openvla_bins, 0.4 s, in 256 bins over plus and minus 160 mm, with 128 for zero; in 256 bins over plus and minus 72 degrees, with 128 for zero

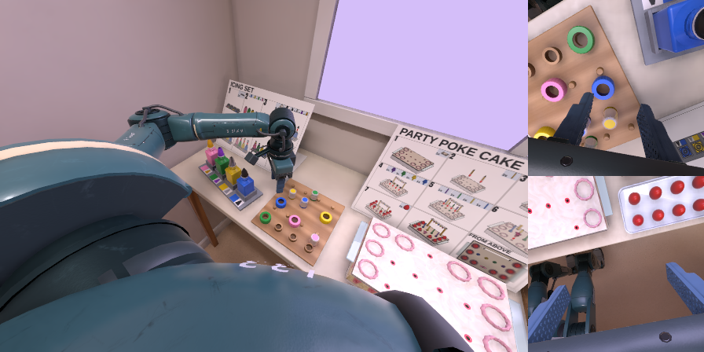R 451 231 112, 0 69 72, 79 44 -43, 110. L 42 21 570, 0 69 72, -22 -70 68, 51. Base. Head 38 46. Camera 534, 0 -69 -72

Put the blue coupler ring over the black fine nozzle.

128 128 128 128 128 128 255 140 159 145 128 124 123 118 128 128 128 128 128
